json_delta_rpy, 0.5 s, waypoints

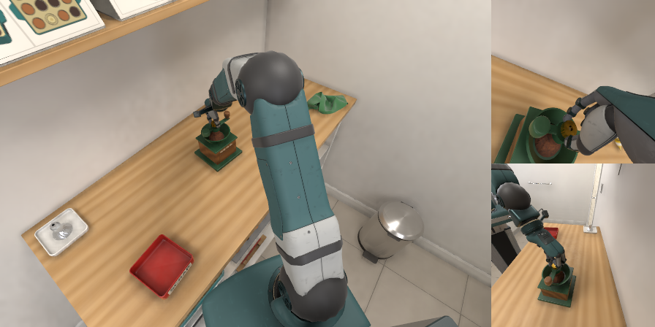R 699 1 180, 0 0 -100, 100 -2 0, 6, tips 5 31 123, 26 61 125, 6 44 71. Camera 10 146 803, 58 -23 -78, -37 -93 0

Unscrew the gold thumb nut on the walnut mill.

{"arm": {"position": {"x": 0.5, "y": -0.8, "z": -0.5}, "rotation": {"roll": 0.2, "pitch": 0.1, "yaw": 0.2}, "grip": 0.07, "thumb": {"thumb_x": -6.2, "thumb_y": -1.1, "thumb_z": 0.3}, "index": {"index_x": 6.8, "index_y": 2.2, "index_z": 0.1}, "middle": {"middle_x": 0.0, "middle_y": 0.0, "middle_z": -0.3}}}
